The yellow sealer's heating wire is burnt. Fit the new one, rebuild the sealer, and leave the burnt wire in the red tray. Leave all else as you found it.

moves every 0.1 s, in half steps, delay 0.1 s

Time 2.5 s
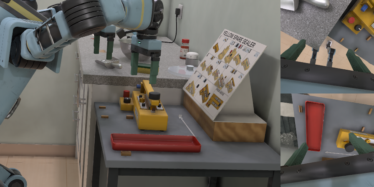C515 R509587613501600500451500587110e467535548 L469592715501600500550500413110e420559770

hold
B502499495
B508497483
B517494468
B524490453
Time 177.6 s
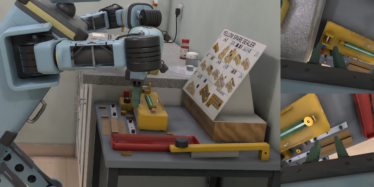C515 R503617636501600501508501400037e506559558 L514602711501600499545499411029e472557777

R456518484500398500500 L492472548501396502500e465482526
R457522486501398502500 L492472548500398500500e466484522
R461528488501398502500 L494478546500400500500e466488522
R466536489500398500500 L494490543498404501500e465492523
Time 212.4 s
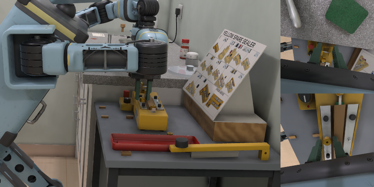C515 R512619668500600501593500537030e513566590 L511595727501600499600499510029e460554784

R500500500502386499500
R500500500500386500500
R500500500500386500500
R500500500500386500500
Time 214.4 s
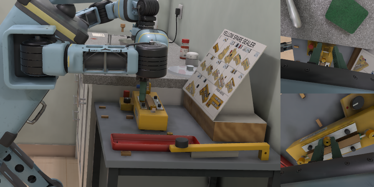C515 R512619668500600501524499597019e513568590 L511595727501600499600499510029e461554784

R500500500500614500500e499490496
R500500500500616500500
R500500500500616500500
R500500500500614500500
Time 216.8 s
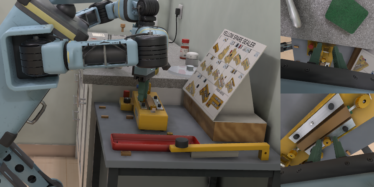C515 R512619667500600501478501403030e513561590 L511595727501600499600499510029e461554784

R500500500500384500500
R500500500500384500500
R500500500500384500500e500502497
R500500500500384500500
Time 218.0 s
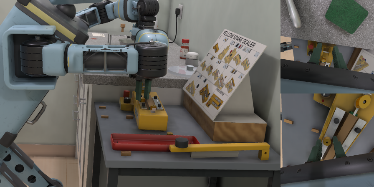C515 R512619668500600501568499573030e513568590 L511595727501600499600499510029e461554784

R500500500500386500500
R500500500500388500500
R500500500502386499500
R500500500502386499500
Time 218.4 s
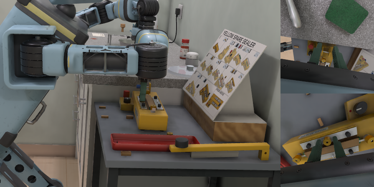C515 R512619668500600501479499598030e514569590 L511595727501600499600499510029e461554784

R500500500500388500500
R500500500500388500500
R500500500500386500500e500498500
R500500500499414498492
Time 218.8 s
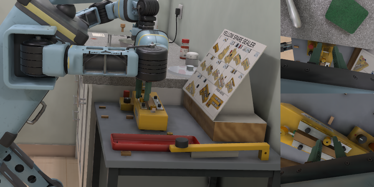C515 R512619668500600501418499558030e514570590 L511595727501600499600499510029e461554784

R500500500499500498500
R500500500500576500490
R502500499500608500500
R500500500500614500500
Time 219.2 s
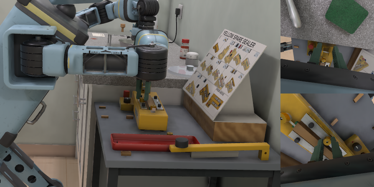C515 R512619668500600501414500551020e514570591 L511595727501600499600499510029e461554784

R500500500500614500500e500494500
R500500500500612500500
R500500500500612500500
R500500500500614500500e499490496
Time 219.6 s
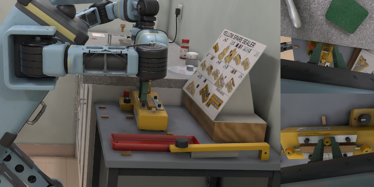C515 R512619668500600501492499600020e514569591 L511595727501600499600499510029e461554784

R500500500500614500500
R500500500500612500500
R500500500500614500500
R500500500501618502500
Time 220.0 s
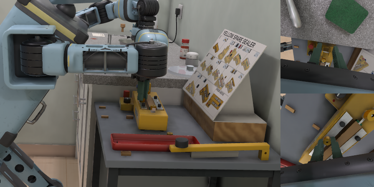C515 R512619668500600501562499579020e513567590 L511595727501600499600499510029e461554784

R500500500501618502500e499490496
R500500500500616500500
R501500502498614501500
R501500502498612501500
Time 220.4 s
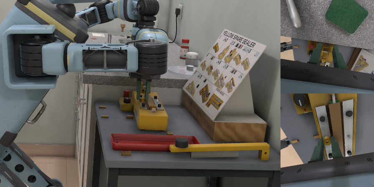C515 R512619667500600501600500492020e513566590 L511595727501600499600499510029e460554784

R501500502500614500500
R501500502500618500500e499484498
R501500502500616500500
R501500502499614498500
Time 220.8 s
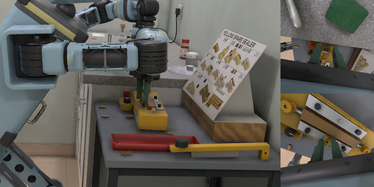C515 R511619668499600501567501426020e513564590 L511595727501600499600499510029e461554784

R503500500499614498500
R503500500500616500500
R503500500500618500500
R503500500500620500500
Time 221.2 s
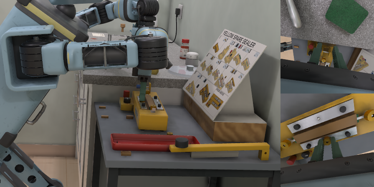C515 R511619668500600501487501401020e513562590 L511595727501600499600499510029e461554784

R502500499500596500500e500486500
R502500499500550500500
hold
R502500499500502500500
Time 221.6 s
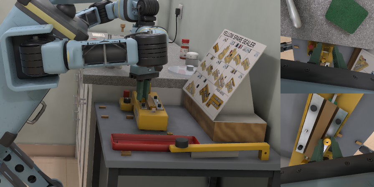C515 R511619668500600502428501430020e513560590 L511595727501600499600499510029e461554784

hold
hold
R502500499499450498514
R502500499499400498510
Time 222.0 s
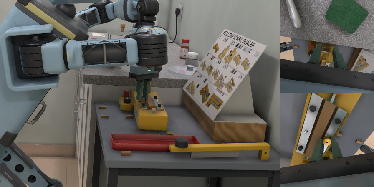C515 R511619668500600502431501428020e513560590 L511595727501600499600499510029e461554784

R502500499500382500500
R500500500500382500500
R498500501500384500500
R498500501500384500500e500504497
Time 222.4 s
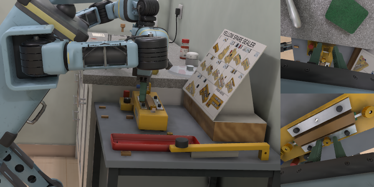C515 R512619668500600501511501401030e513563590 L511595727501600499600499510029e461554784

R500500500500384500500
R500500500502382499500
R500502500502384499500
R500500500500386500500
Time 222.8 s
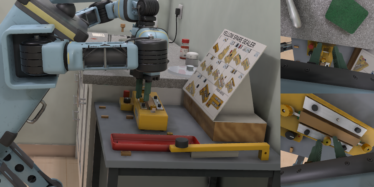C515 R512619668500600501583501445030e513565590 L511595727501600499600500510029e460554784

R500500500500386500500
R500500500500388500500
R500500500500386500500
R501500502500382500500
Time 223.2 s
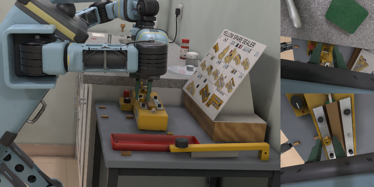C515 R512619668500600501599500516030e513567590 L511595727501600499600499510029e460554784

R500500500500382500500
R500500500500386500500e500498497
R500500500500388500500
R500498500500388500500
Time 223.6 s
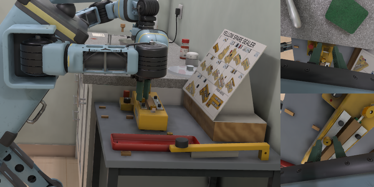C515 R512619668500600501541499591030e513568591 L511595727501600499600500510029e461554784

R500498500500386500500
R500500500500386500500
R500500500500386500500
R500500500500388500500
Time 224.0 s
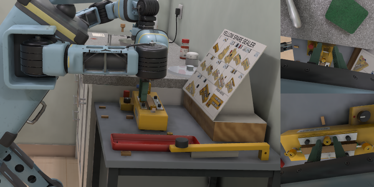C515 R512619668500600501458499591030e513569591 L511595727501600499600499510029e461554784

R500500500500388500500
R500500500500388500500
R500500500500414500492
R500500500500500500500e500496500
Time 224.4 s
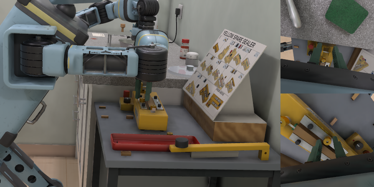C515 R512619668500600501408500539030e514570591 L511595727501600499600499510029e461554784

R500500500500578500488e500490500
R500500500500608500500
R500500500500614500500
R500500500500614500500
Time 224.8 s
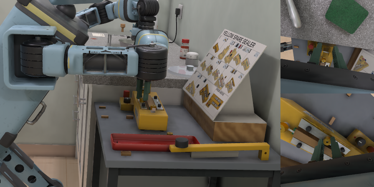C515 R512619668500600501434499575019e514569591 L511595727501600499600499510029e461554784

R500500500500614500500
R500500500500614500500e499490496
R500500500500612500500
R500500500500614500500
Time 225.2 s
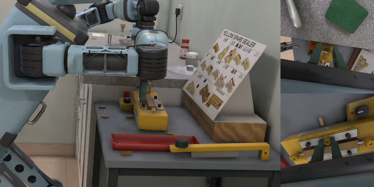C515 R512619668500600501503499600019e513568590 L511595727501600499600499510029e461554784

R500500500500614500500
R500500500500616500500
R500500500500618500500e500492500
R500500500500616500500
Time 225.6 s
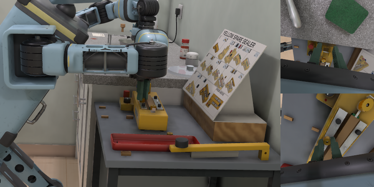C515 R512619668500600501584499554019e513567590 L511595727501600499600499510029e461554784

R500500500500614500500
R500500500500612500500e499488498
R501500502501614502500
R501500502501616502500
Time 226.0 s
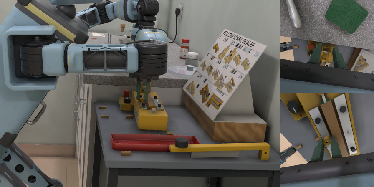C515 R512619668500600501596500471019e513565590 L511595727501600499600499510029e461554784

R501500502500616500500
R501500502500616500500e499488498
R501500502500616500500
R503500500500616500500
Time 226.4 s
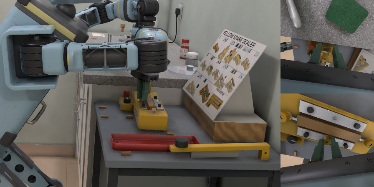C515 R511619668500600501550501413019e513564590 L511595727501600499600499510029e461554784

R503500500500618500500
R502500499500620500500e498486501
R502500499500620500500
R502500499500598500500
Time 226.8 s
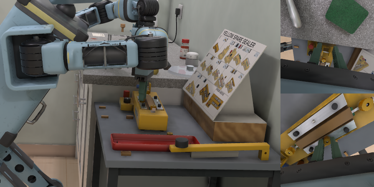C515 R511619668500600501465501406019e513562590 L511595727501600499600499510029e461554784

R502500499500550500500
hold
hold
R500500500500546500500
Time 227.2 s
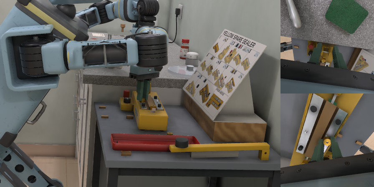C515 R512619668500600501429501430019e513560590 L511595727501600499600499510029e461554784

R500500500500580500500e497484500
R500500500500560500500
R501500502500522500500
hold
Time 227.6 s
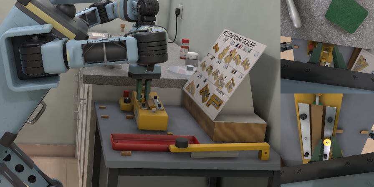C515 R512619667500600501408501461020e512558590 L511595727501600499600499510029e461554784

hold
R501500502500500500515
R501500502500500500510
R500500500
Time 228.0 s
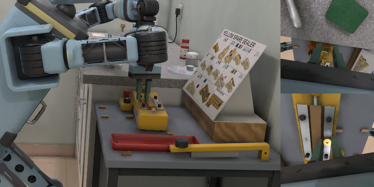C515 R512619668500600501407501463028e512558591 L511595727501600499600499510029e461554784

hold
R499496498
R500488500
R505478491500482500500
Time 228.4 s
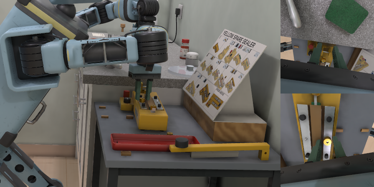C515 R512618668500600501407501463030e512558591 L511595727501600499600499510029e461554784

R515470475500448500500
R524474457501422502500
R530486442500408500500
R532498435500402500500
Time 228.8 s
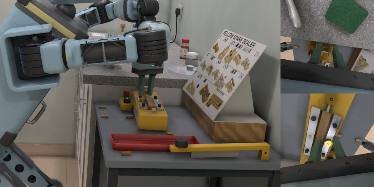C515 R516613661500600501431501428030e512558582 L511595727501600499600499510029e461554784

R535502433500400500500
R535502435500402500500
R534502437500404500500
R534502437499404498500
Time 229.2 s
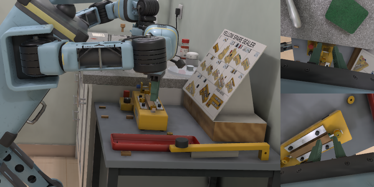C515 R522613648500600501489501401030e511561572 L511595727501600499600499510029e461554784

R534504437499406498500e486508455
R534504437500406500500e485506456
R533510439500404500500
R532520441500404500500
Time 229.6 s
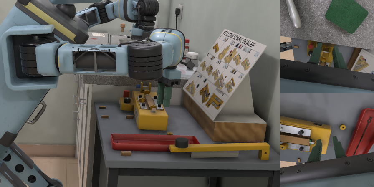C515 R530614635500600501556501417030e508564561 L511595727501600499600499510029e460554784

R526538453500402500500
R518556465500400500500
R510562481500406500500
R504560492500416500500e498524494
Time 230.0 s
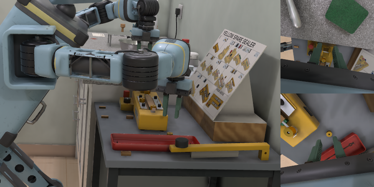C515 R536623624500600501599500485030e505572553 L511595727501600499600499510029e461554784

R500544500500446500500
R498524501500478500500
R500510500
hold
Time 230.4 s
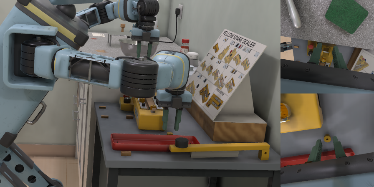C515 R536632623500600501598500518030e505574553 L511595727501600499600499510029e461554784

hold
hold
R500506500
R500512500
R500516500
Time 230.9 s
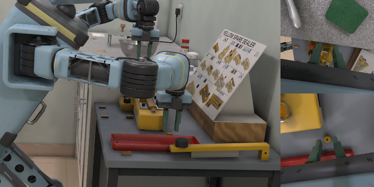C515 R537633623500600501598500518030e505575553 L511595727501600499600499510029e461554784

R500514500
R498510501
R500506500500500500484
hold
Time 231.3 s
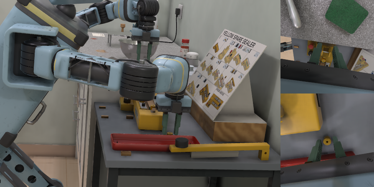C515 R536635623500600501598500518030e505576553 L511595727501600499600499510029e461554784

hold
R500500500
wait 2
R500494500
R500484500500496500500
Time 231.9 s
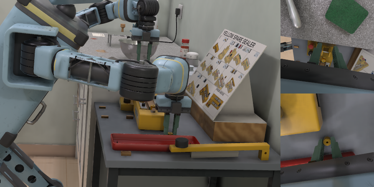C515 R537635623500600501598500518019e505576553 L511595727501600499600499510029e461554784

R498464501500474500500
R498444504500448500500
R498432517500418500500
R495430535500396500500
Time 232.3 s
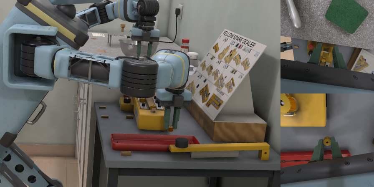C515 R536626624500600501590499544019e506571554 L511595727501600499600499510029e461554784

R489446556500388500500e519472546
R486464571500384500500e521478555
R485478579500384500500e523486566
R483486581500386500500
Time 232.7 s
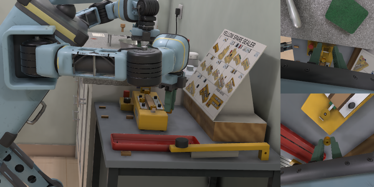C515 R534616635500600501536499593019e509567562 L511595727501600499600499510029e461554784

R483488584500384500500
R483488584500386500500
R483488584500386500500
R483492581500388500500
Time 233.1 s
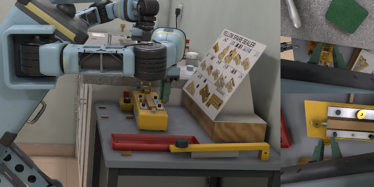C515 R530613653500600500452500588019e512566578 L511595727501600499600500510029e461554784

R484502569501408502500
R487514557501434502500
R492516532502466499500
R498512510
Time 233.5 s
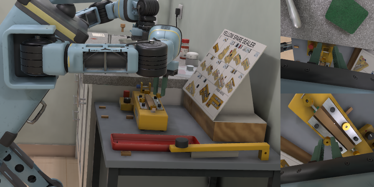C515 R526613668499600500408499538019e513567592 L511595727501600499600500510029e461554784

R500506500
R502502499500500500500
hold
hold
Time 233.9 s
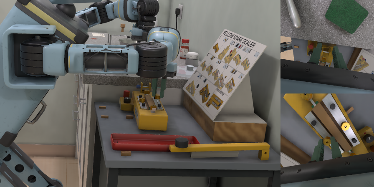C515 R526615669500600501406500533019e513568593 L511595727501600499600499510029e461554784

R499502498
R497504500
R500506500
R500506500
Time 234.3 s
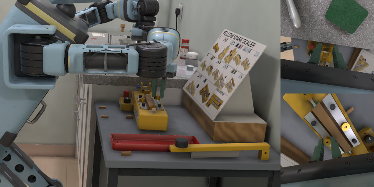C515 R526616669500600501406500533019e513569593 L511595727501600499600499510029e460554784

R500506500
R500504500
hold
hold
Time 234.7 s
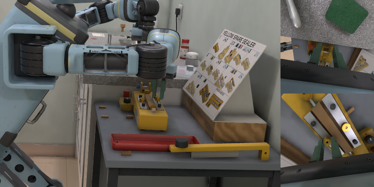C515 R526617669500600501406500534019e513569593 L511595727501600499600499510029e460554784

R500504500
R500508500
R500508500
R500506500500506500500
R500502500500546500500e500494500
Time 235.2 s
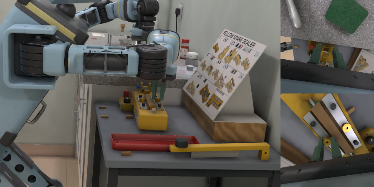C515 R526618669500600501406500534019e513570593 L511595727501600499600499510029e460554784

R500502500500590500500
R500502500500610500500
R500502500500612500500
R500502500500612500500
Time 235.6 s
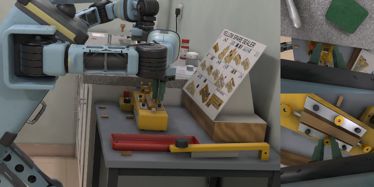C515 R526618669500600501438500578019e513569593 L511595727501600499600499510029e461554784

R500502500500614500500e500492500
R500502500500614500500
R500502500500614500500
R500502500500614500500
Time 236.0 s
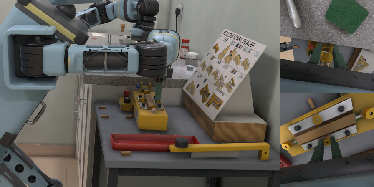C515 R526618669500600501518499598019e513568593 L511595727501600499600500510029e461554784

R500502500500612500500
R500502500500612500500
R500502500500614500500
R500502500500616500500e500490503
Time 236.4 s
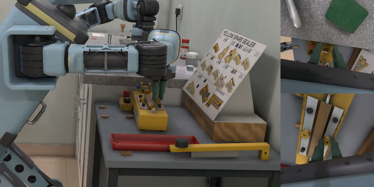C515 R526618669500600501591500542019e513567593 L511595727501600499600499510029e461554784

R500502500500618500500
R500502500499616498500
R500502500500614500500
R500502500500614500500
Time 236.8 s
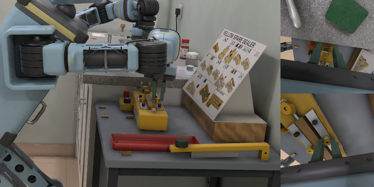C515 R526618669500600501594500467019e513566593 L511595727501600499600499510029e461554784

R500502500500616500500
R500502500500618500500e499488498
R500502500500616500500
R500502500500614500500
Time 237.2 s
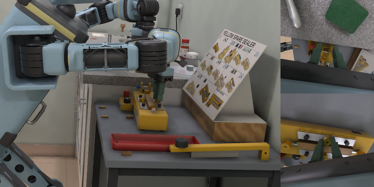C515 R526618669500600501536501407019e513564593 L511595727501600499600499510029e461554784

R500502500500614500500
R500502500500614500500
R500502500498616501500
R500502500500606500500
